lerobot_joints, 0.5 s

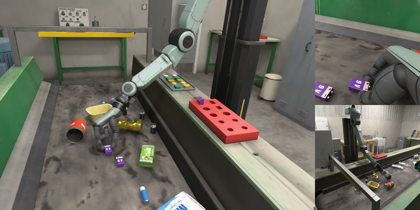R joints -13 17 42 48 -20 -17, 614 225 26, 0 50 -87, 100 1 0, 11, tips 20 34 148, 21 74 150, 8 54 76, -13 51 68. Torso joints 791. Base. Camera 681 1051 590, -30 -86 -41, -95 30 5
{"j1.pos": -12.8, "j2.pos": 16.6, "j3.pos": 41.6, "j4.pos": 47.7, "j5.pos": -20.3, "j6.pos": -17.2, "grip.pos": 9, "thumb_x.pos": 20.1, "thumb_y.pos": 34.0, "thumb_z.pos": 148.4, "index_x.pos": 21.2, "index_y.pos": 73.9, "index_z.pos": 149.9, "middle_x.pos": 8.5, "middle_y.pos": 53.9, "middle_z.pos": 76.2, "ring_x.pos": -13.3, "ring_y.pos": 51.0, "ring_z.pos": 67.6, "t1.pos": 791.2, "forward.pos": 0.0, "left.pos": 0.0, "turn_left.pos": 0.0}

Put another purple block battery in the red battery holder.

{"j1.pos": -14.0, "j2.pos": 10.8, "j3.pos": 57.5, "j4.pos": 32.9, "j5.pos": -27.6, "j6.pos": -4.4, "grip.pos": 0, "thumb_x.pos": 21.1, "thumb_y.pos": 41.8, "thumb_z.pos": 146.4, "index_x.pos": 22.3, "index_y.pos": 66.5, "index_z.pos": 147.7, "middle_x.pos": 8.5, "middle_y.pos": 53.4, "middle_z.pos": 76.4, "ring_x.pos": -14.3, "ring_y.pos": 52.3, "ring_z.pos": 66.6, "t1.pos": 791.3, "forward.pos": 0.0, "left.pos": 0.0, "turn_left.pos": 0.0}
